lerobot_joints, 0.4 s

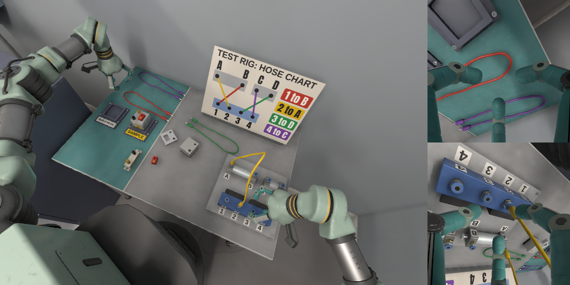R joints 76 44 -76 104 -113 100 98, 459 -147 122, -14 34 -93, -31 88 36, 49, tips 0 -33 146, 28 16 147, -29 16 146. L joints 70 65 -66 54 -135 109 55, 481 627 90, 0 -1 -100, -23 97 -1, 44, tips 0 30 132, 26 -15 132, -26 -15 132. Torso joints 381. Base. Camera 244 -64 765, 40 25 -88, 66 -75 9
{"right_j1.pos": 75.7, "right_j2.pos": 43.9, "right_j3.pos": -76.2, "right_j4.pos": 104.2, "right_j5.pos": -112.9, "right_j6.pos": 100.0, "right_j7.pos": 98.1, "right_grip.pos": 35, "right_thumb_x.pos": 0.0, "right_thumb_y.pos": -33.3, "right_thumb_z.pos": 146.3, "right_index_x.pos": 27.5, "right_index_y.pos": 16.0, "right_index_z.pos": 146.6, "right_middle_x.pos": -28.8, "right_middle_y.pos": 16.3, "right_middle_z.pos": 146.4, "left_j1.pos": 70.5, "left_j2.pos": 65.2, "left_j3.pos": -66.2, "left_j4.pos": 53.8, "left_j5.pos": -134.7, "left_j6.pos": 109.1, "left_j7.pos": 55.3, "left_grip.pos": 31, "left_thumb_x.pos": 0.0, "left_thumb_y.pos": 30.4, "left_thumb_z.pos": 132.3, "left_index_x.pos": 26.0, "left_index_y.pos": -15.3, "left_index_z.pos": 132.3, "left_middle_x.pos": -26.1, "left_middle_y.pos": -15.1, "left_middle_z.pos": 132.5, "t1.pos": 380.6, "forward.pos": 0.0, "left.pos": 0.0, "turn_left.pos": 0.0}

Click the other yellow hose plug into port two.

{"right_j1.pos": 72.4, "right_j2.pos": 40.1, "right_j3.pos": -76.5, "right_j4.pos": 106.1, "right_j5.pos": -115.6, "right_j6.pos": 96.9, "right_j7.pos": 102.8, "right_grip.pos": 29, "right_thumb_x.pos": 0.0, "right_thumb_y.pos": -28.8, "right_thumb_z.pos": 146.4, "right_index_x.pos": 23.3, "right_index_y.pos": 13.2, "right_index_z.pos": 146.7, "right_middle_x.pos": -24.5, "right_middle_y.pos": 14.4, "right_middle_z.pos": 146.5, "left_j1.pos": 70.5, "left_j2.pos": 65.2, "left_j3.pos": -66.2, "left_j4.pos": 53.9, "left_j5.pos": -134.7, "left_j6.pos": 109.1, "left_j7.pos": 55.4, "left_grip.pos": 31, "left_thumb_x.pos": 0.0, "left_thumb_y.pos": 30.5, "left_thumb_z.pos": 132.4, "left_index_x.pos": 26.2, "left_index_y.pos": -15.5, "left_index_z.pos": 132.4, "left_middle_x.pos": -26.1, "left_middle_y.pos": -14.7, "left_middle_z.pos": 132.7, "t1.pos": 380.6, "forward.pos": 0.0, "left.pos": 0.0, "turn_left.pos": 0.0}
